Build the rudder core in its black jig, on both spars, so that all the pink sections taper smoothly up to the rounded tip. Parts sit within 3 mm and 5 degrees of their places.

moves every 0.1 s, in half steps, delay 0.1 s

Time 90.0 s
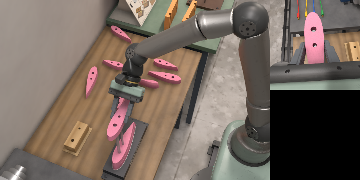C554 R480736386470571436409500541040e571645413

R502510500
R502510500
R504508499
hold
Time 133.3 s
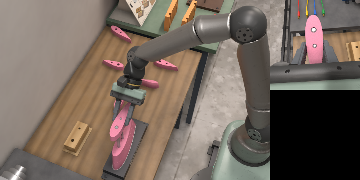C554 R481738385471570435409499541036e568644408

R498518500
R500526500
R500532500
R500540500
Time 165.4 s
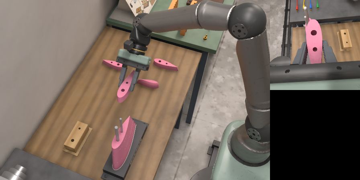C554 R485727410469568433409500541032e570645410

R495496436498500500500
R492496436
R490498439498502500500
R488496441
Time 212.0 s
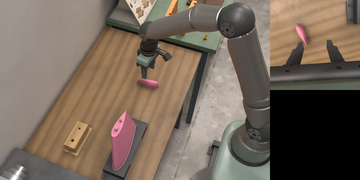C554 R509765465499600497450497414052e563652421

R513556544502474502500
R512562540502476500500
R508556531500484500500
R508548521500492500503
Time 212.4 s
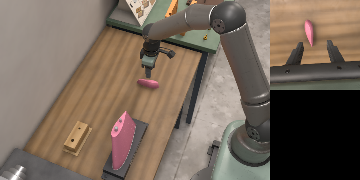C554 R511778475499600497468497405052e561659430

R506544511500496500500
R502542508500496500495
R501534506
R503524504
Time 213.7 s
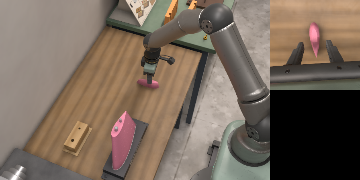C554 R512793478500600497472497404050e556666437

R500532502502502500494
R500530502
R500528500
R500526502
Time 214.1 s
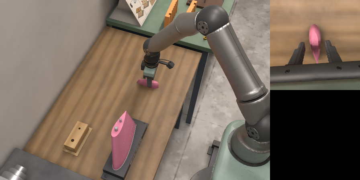C554 R512801478500600498471498404045e554671440

R502526500500500500497
R500520498500500500507
R500512500
hold
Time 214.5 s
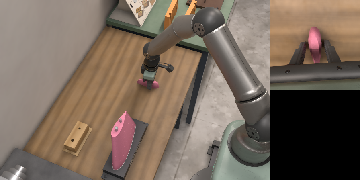C554 R512806478500600498471498404042e552674441

hold
hold
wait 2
R500500500500500500460
R500500500500500500460
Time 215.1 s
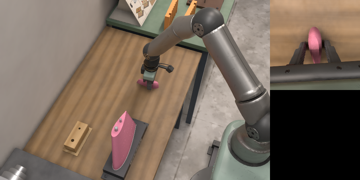C554 R512806478500600498471498404042e552674441

R500500500500500500466
hold
hold
hold
R500486500500500502500
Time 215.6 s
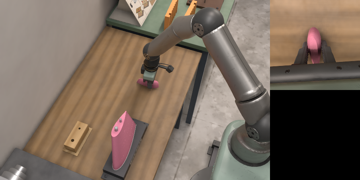C554 R512806478500600498471498404028e552674441

R500470498
R502456498500500502500
R500446498
R497442496500502502500
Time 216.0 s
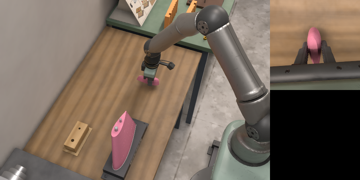C554 R512797478498600498471498404028e556668438

R494442491500504500500
R494436481500512500500
R492428471500522500500
R491428465500528500500
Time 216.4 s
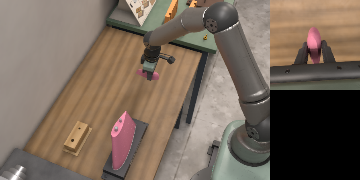C554 R511782474497600499462498408028e560659430

R488434462500530498500
R488440462500532498500
R488444462500530500500
R491446463500530500500
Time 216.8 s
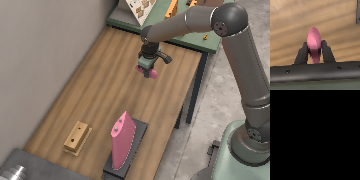C554 R508770466498600500443498418028e561653421

R491446463500532500500
R491448465500532498500
R491450467500530498500
R489452465500530500500
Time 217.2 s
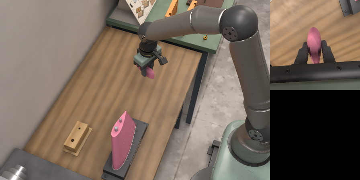C554 R506756457498600500423499436028e565646410

R487454466500532500500
R487456466500530498500
R489458465500530498500
R491458463500530500500
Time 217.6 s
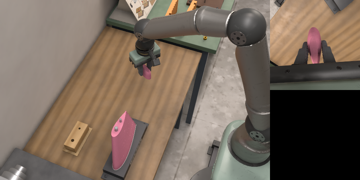C554 R503746449499600501410499456028e568643403

R488462462500530500500
R486466460500532500500
R485470456500532498500
R487472454500530498500
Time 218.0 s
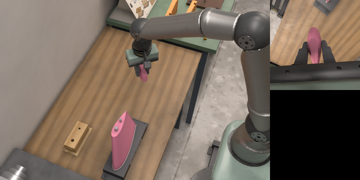C554 R501738439499600501402500480028e570641398

R484476452500530500500
R484476450500530500500
R484476450500532500500
R481478447500532498500
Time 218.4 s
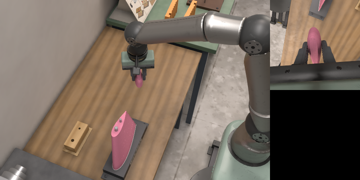C554 R497733428500600502400500504028e572640393

R478478441500530498500
R477482433500530500500
R478484429500528500500
R476490429500522500500
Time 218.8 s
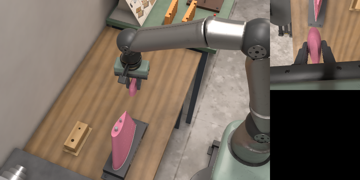C554 R492729413501600502404501527028e571640390

R474498432498516500500
R477502435498512500500
R475504438500510498500
R475504438500508498500
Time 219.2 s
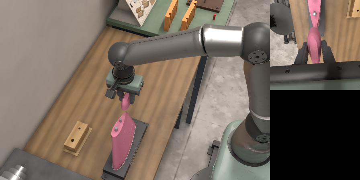C554 R486728399502600501407501537028e568641387

R475506438500506500500
R479506445
R481508455498502500500
R486510468
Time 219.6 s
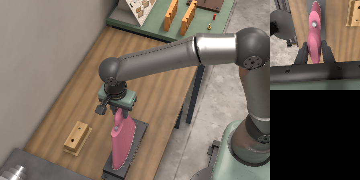C554 R482730387502600501408502539028e565642385

R492514479500500500500
R495516485
R496516491
R497510496
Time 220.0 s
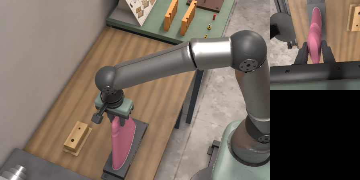C554 R480733383502600501408502540028e562643383

hold
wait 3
R502502500
R502504498
R500504498
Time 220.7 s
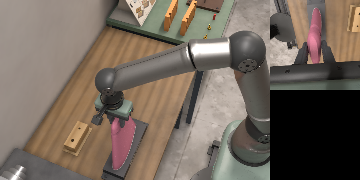C554 R480734382502600501408502540028e561643383

R500506500
R500506500
R500506500
R500508500
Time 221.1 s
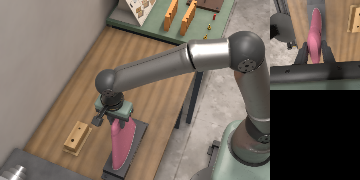C554 R480735382502600501408502540028e561643383

R500508500
R500508498
R500508498
R500508500
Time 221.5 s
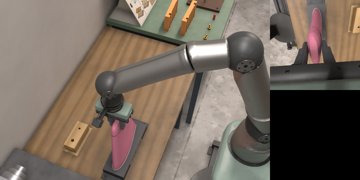C554 R480737382502600501408502540028e560644383

R498508500
R498508500
R500508500
R502508500
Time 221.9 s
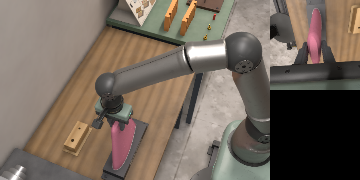C554 R479739382502600501408502540028e560644383

R500500500
hold
hold
hold
hold
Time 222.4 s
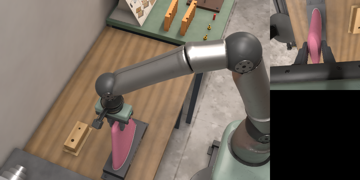C554 R479739382502600501408502540028e560644383

hold
hold
R502500502
hold
R501500504
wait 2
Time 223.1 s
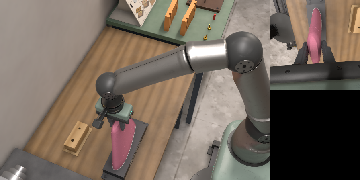C554 R480739383502600501408502540028e560644383

hold
R500500500500500500524
hold
hold
hold
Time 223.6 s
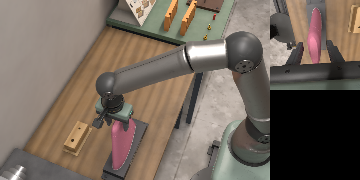C554 R480739383502600501408502540052e560644383

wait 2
R502486500
R502472502
R500464502
R498462500
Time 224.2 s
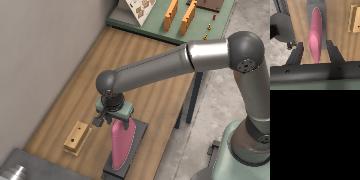C554 R480735383502600501408502540052e562643383

R500460500
R502460500
R505462507
R510462518500500500505
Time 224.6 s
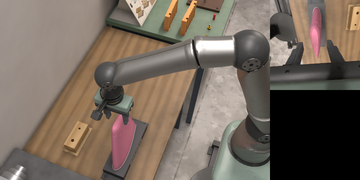C554 R480726383502600501408502540052e565642383

R524466538
R535474554
R541484563
R542488567
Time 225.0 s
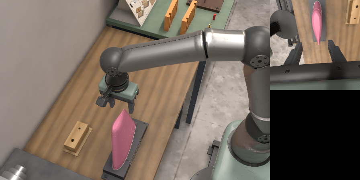C554 R486719393502600501408502540057e572639385

R544492567
R543494565
R541494565500500498505
R539494564500500498503
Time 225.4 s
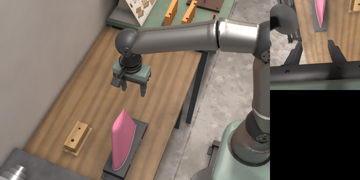C554 R496717407502600500408502540058e579638387

R533496555
R527498544
R521498533
R514498522
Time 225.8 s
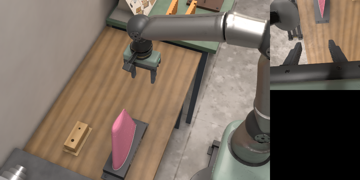C554 R503716419503600500408502540060e582637388

R506500511
R501500504
hold
hold
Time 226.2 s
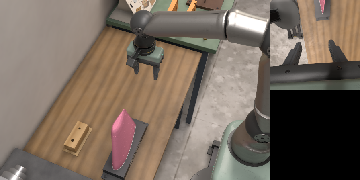C554 R504716421503600500408503540060e582637388

hold
hold
hold
hold
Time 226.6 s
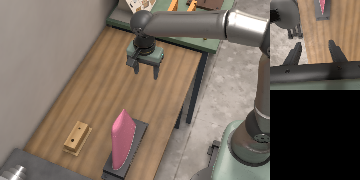C554 R504716421503600500408503540060e582637388

hold
hold
hold
hold
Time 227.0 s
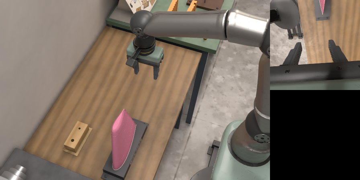C554 R504716421503600500408503540060e582637388

done
